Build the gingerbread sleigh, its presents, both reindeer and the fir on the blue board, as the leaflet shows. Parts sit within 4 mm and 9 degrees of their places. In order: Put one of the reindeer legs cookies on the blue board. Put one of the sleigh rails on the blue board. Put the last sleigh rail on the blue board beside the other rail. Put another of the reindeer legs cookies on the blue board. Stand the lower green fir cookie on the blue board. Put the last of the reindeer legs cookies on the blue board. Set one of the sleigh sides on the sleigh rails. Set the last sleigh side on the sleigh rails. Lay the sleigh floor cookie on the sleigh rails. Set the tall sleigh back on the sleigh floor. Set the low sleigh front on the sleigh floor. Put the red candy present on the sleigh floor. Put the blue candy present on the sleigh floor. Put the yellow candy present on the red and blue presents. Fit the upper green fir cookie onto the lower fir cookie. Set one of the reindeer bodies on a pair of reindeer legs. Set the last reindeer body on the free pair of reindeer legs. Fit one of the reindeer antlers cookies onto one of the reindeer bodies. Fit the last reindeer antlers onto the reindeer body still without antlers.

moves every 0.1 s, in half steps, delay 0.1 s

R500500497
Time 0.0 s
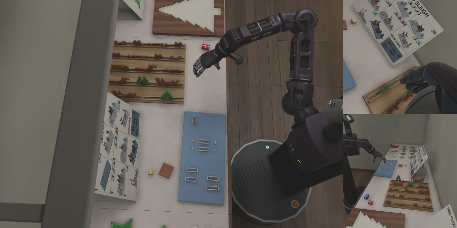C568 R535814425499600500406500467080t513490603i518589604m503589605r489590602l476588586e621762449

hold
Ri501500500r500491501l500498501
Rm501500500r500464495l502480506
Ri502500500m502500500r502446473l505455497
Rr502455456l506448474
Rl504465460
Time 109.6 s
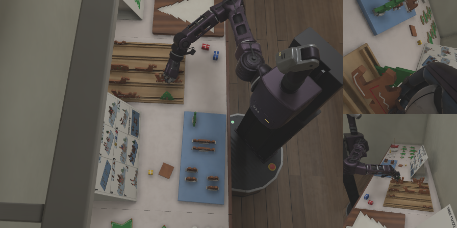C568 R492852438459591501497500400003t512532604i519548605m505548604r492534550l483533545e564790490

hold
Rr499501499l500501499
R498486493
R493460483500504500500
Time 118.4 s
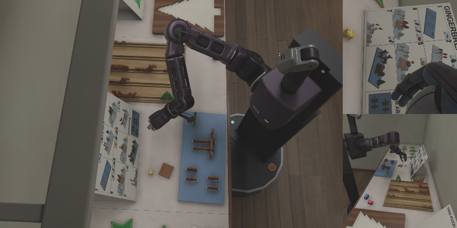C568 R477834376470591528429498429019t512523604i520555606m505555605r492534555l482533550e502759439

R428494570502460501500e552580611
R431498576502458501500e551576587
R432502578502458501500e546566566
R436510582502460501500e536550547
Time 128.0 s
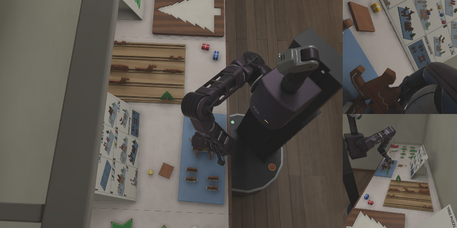C568 R524855360499591542400496508003t514532604i520547605m506548604r491536547l482535542e517761362

R500518500
R501518498
R501514498
Rt502512495
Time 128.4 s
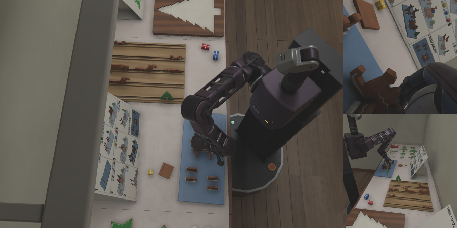C568 R524859360499591541400496508003t514532604i519548605m506548604r491536547l482535542e516764361

Ri499492497
Rt502513495
Rt502514495i499491497m499495498
R503500500t501507498i499496499m500497499
Rt500499500i499500500m501500500
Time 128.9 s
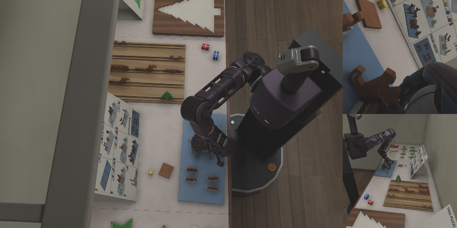C568 R524860360499591541400496508003t513532604i520547605m505548604r491536547l482535542e516765361

Rt500498500i499502500m500502500
Rt500496500i500504500m500504500
Rt500496500i500505500m500505500
hold
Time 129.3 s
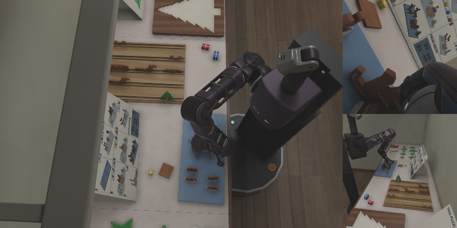C568 R524860360499591541400496508008t513529604i519550605m506550604r491536547l482535542e517765361

Rt500497500i500503500r500499503l500499503
Rt500498500i501502500m500502500
R502488501t500498500r500498506l501498505
R502464501r500499503l500499502
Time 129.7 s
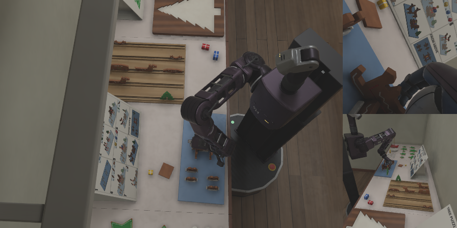C568 R524860360499591541400496508016t513525604i519554605m506554605r491535549l482534544e517765361

R501446498l501498503
R498440496500498500500r500500502e506444521
R492452493498492499500r500499502l501499502e510446519
R483472486495482496500r500500502e510454516
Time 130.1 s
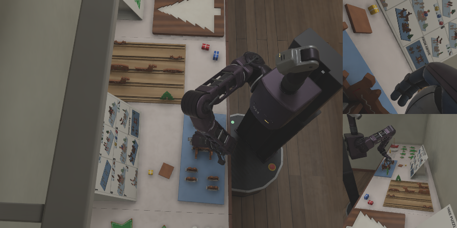C568 R524851360499591541400496507018t513524604i520555605m506555605r492534552l482532548e517757364

R476490479492474493500r500500502
R468500472491466492500l500501501
R467506471490464494500
R468508470488464492500
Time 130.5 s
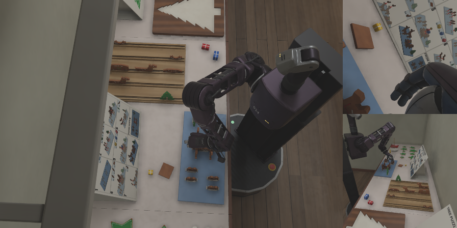C568 R519848356496593537400500490018t513524604i520555605m506555605r492534555l482532549e517750368

R470508471488464492500e463510545
R467508471488462492500e453522557
R466512473488464492500e456524557
R466512473488464492500e460526555
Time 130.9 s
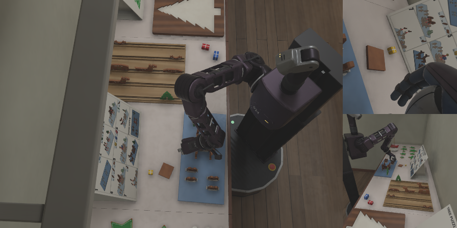C568 R512850350493596528407504465018t513524604i520555605m506555605r492534555l482533550e510752377

R467514471488464492500e460526561
R465514470488462492500e461532566
R466516473488464492500e465540565
R464516471488464492500e468540565
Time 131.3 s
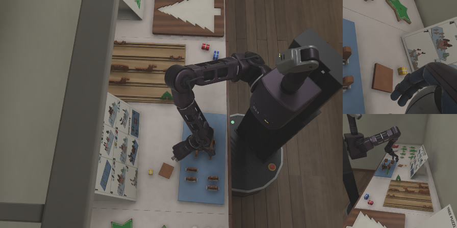C568 R505853344493598519419505441018t513524604i520555605m506555605r492534555l482533550e502758389

R464518471488464492500e474544557
R465520470488464492500e479544548
R466522473488464492500e483544544
R464522471488464492500e487540536
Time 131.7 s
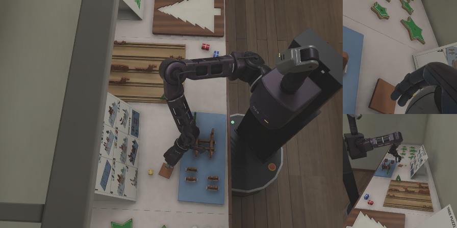C568 R497856338495599510437504422018t513524604i520555605m506555605r492534555l482533550e497766400

R466526475488466492500e490542523
R473528479490472494500e492542515
R483524486493482496500e495536509
hold
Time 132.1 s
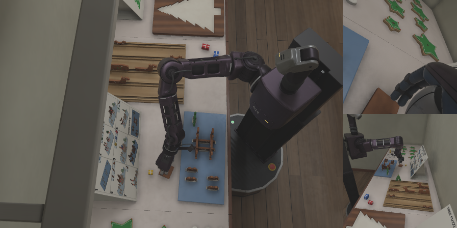C568 R490862332499600502458501409018t513524604i520555605m506555605r492534555l482533550e495774404

hold
R504498498
hold
hold
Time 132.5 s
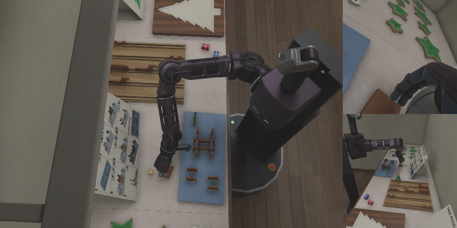C568 R489863332499600500461500408018t513524604i520555605m506555605r492534555l482533550e494776405

Rt500493500i500507500m499507500
Rt500481500i500519500m499519500
Rt500474500i500525500m500525500
Rm500519500
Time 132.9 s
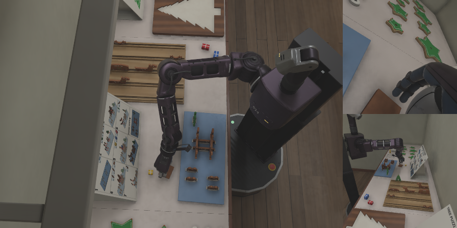C568 R489863331499600500461500408039t513514604i520566606m505566605r492534555l482533550e494777405

Rm500510500
Rt500496500
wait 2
R503502500
R503518500e498526506
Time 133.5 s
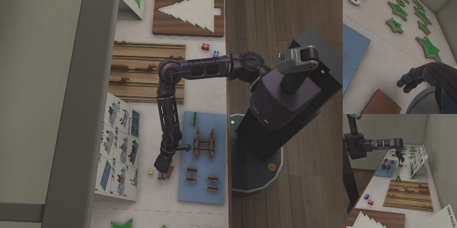C568 R489863331499600500460500408070t513497604i520580605m505581605r492534555l482533550e494777405

R504532501500502500500e496546510
R504536501
R503530500
R503516500e500526503
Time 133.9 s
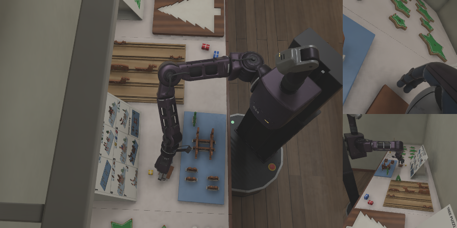C568 R489869332500600500460500408070t513498604i520580605m505581605r492534555l482533550e494783406

R503506500
hold
hold
Rt500505500i500495500m500494501
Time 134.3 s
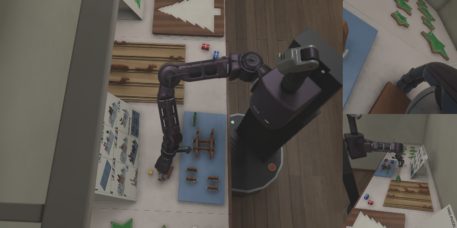C568 R489871332499600500460499408070t513498604i520580605m505581605r492534555l482533550e494786407

hold
Rt500505500i500495500
Rt500505500i500496500m500495500
Rm500495500
Rt500501500i500499500m500499500
Rt500507500i500496500m500497500r500500499
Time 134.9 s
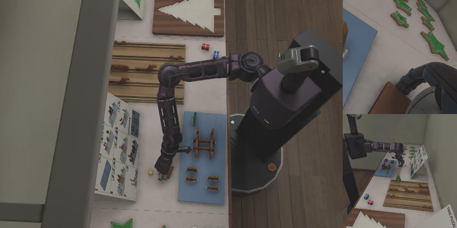C568 R489871331499600499460499408058t513504604i520574605m505576605r492534555l482533550e494786407

R503500500t500515500i499492500m500494500r500500498l500500498
R503488500t501519499i499490500m500492500e499496507
R503472500t501517499r500500497l501500498e499490510
R503456500t501515499l501501498e498478514
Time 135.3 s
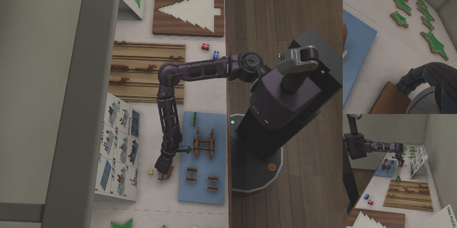C568 R489870332499600500460500408054t513507605i520574605m505574605r492534554l482533548e494786407

R502448501t501512499i500492500m500495499r500500498
R504466501t501510499r500500498l500500498e499482513
Rt501509500i500493500m500496500r500500498l500500498e499496510
Rt501508500i499494500m500497500r500500498
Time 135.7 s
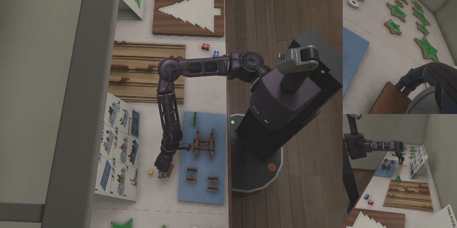C568 R490862332499600500460500408054t513506605i520573605m505574605r492534551l482533546e494781410

Rt501507500i499495500m500499500r500501498l500501498
R506502500t501506500i499496500l500501499
R518502500500496500500i500495500
R530504502500494500500t501507500i500494500m500498500r500501500
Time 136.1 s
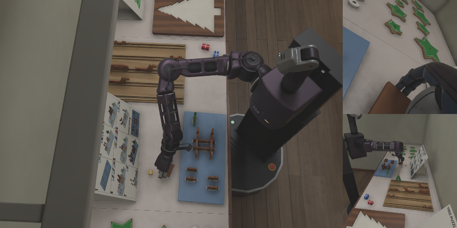C568 R490862332499600500460500408055t513506605i520573605m505574605r492534549l482534544e494782410

R524502500t501508500
R511500499500498500500i499494500m500497500r500501499
hold
Rt500508500
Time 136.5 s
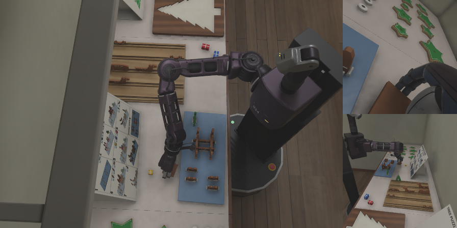C568 R494862332500600500463500407055t513506605i520573605m505574605r492535548l482534544e494783411

B499499500
B494492500
B484481500
B473469500
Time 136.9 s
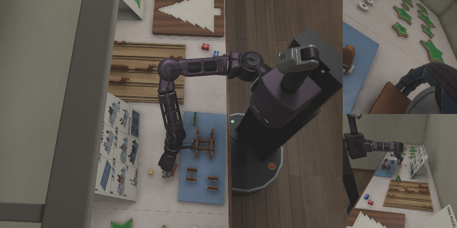C568 R494863333500600500463500407055t513506605i520573605m505574605r492535548l482534544e494783412

B467463499
B468464499
B475471500
Rt501509500 B486483500
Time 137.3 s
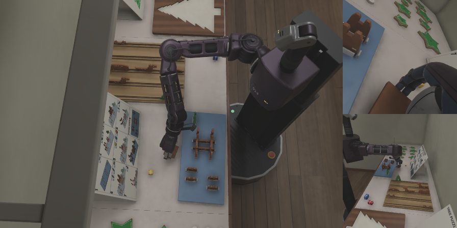C568 R495862355500600499462499407055t513506605i520573605m505574605r492535548l482534544e495783431

Rt501510500i500493500
Rl500501499
hold
Rt501509500i499494500
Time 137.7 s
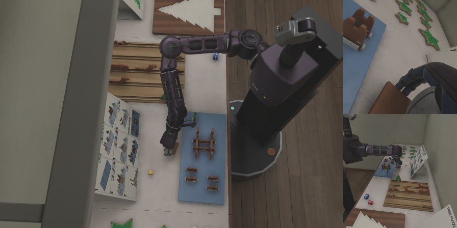C568 R496862356500600500463500407055t513506605i520573605m505574605r492535548l482535543e496783436

Ri499493500
hold
Rt501510500r500501499
hold
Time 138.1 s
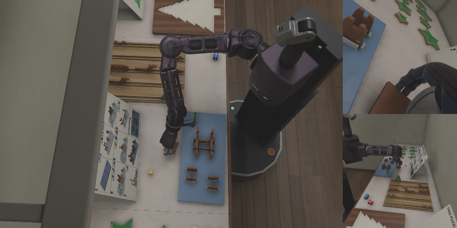C568 R495862357500600500462500407055t513506605i520573605m505574605r492535548l482535543e496783436

Rm500497500
Rt501511499
R507494501t501512499i499492500m500496499
R523474501500496500500
R543452503500490500500t500510500i500493500
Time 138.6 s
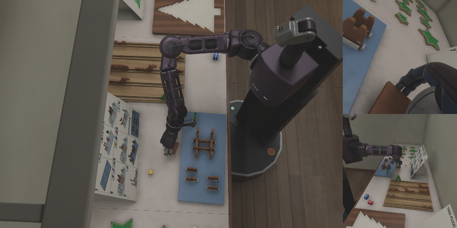C568 R496862357500600500462500407054t513506605i520573605m505574605r492536547l482535543e496783436

R565438504498486499500t500508500i500495500m500498500
R578434507498482499500t500506500i500496500m500499500r500499501l500499501
R588438508498480499500t500505500r500499502
R595450506498478499500m499500500l501499502e503468497
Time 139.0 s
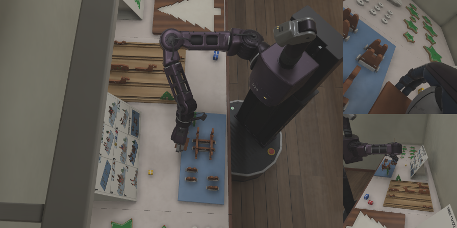C568 R509849358500600499473499404055t513506605i520573605m505574605r492536548l482535543e496777439

R601466506498478499500m499499500r500499502e502480486
R597484505498478499500t501507500i499495500m500498500e501496477
R571506504498484499500t501508500i499494500r499500500
R543520503498490499500m500497500l500500499
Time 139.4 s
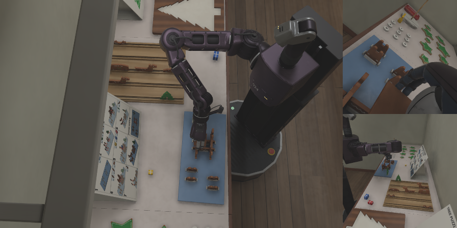C568 R528843360501600497487497401055t513506605i520573605m505574605r492535550l482534545e496773437

R521516500i500494500r500501499
R508506499m500498500
hold
Rt501507500
R501502498i499495500m500499500
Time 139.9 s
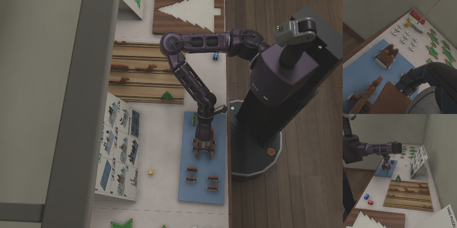C568 R532846360501600497490497401055t513506605i520573605m505574605r492536549l482534544e496776435

R501512498502498501500l500500501
R504522498t500506500
R503528497t500507500i500495500
R501532498
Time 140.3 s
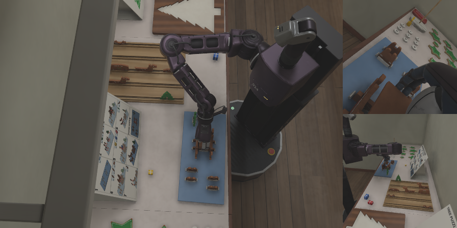C568 R532849360501600497491498400055t513506605i520573605m505574605r492536549l482534545e496778434

R503532500m500498500
R503532500
R504530498
R504526498
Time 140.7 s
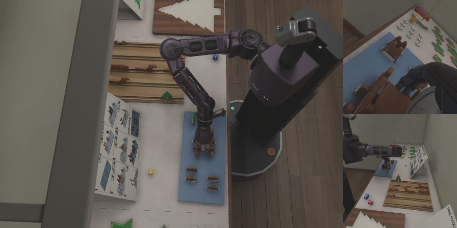C568 R532856360501600497491498400055t513506605i520573605m505574605r492536549l482534545e496784433

R503522500
R501520498
R501512498
R503504500
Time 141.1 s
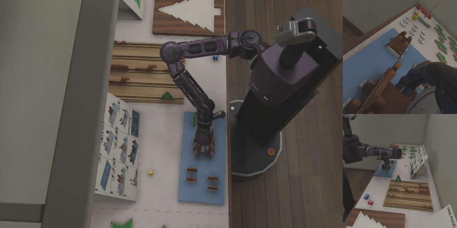C568 R533861359501600497491498400055t513506605i520573605m505574605r492536549l482534545e496788433

hold
hold
hold
R501500498502500501500t501505500i500496500m500499500
Rt500501500i500499500
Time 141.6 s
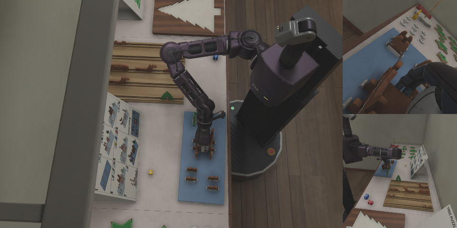C568 R533861360501600497491497400055t513506605i520573605m505574605r492536549l482534545e496789433

Rt500499500i500501500m500501500
Rt500497500i500504500m500504500
Rt500495500i500506500m500506500
Rt500493500i500507500m500506500r500500502l500500501
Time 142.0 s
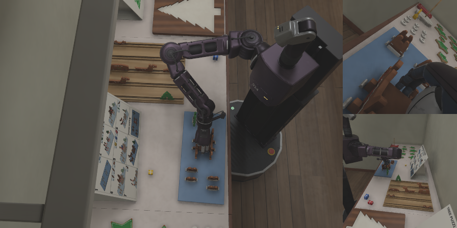C568 R533861359500600498491498400058t513504605i520575605m505575605r492536549l482534545e496789432

Rt500495500i500504500r500500503
Rr500498505
R503492500r500499504l500500501e500490497
R503470500r500499503l501498503e498470499
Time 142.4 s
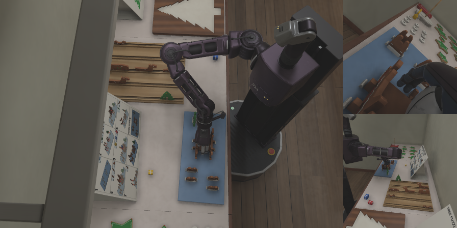C568 R532861359500600498491498400071t513498605i520581605m505581605r492535552l482534546e496789432

R503448500e496454505
R495432506r500500501
R486428519l500500501
R466440545500498500500l500500501
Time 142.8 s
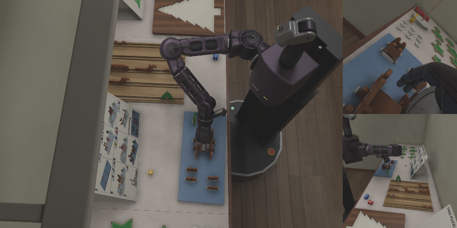C568 R532852360500600498491498400071t513498605i520581605m505581605r492534555l483532549e496781434

R448458569
R435484584e519486628
R434508585e527520624
R433532583502498501500e532544618
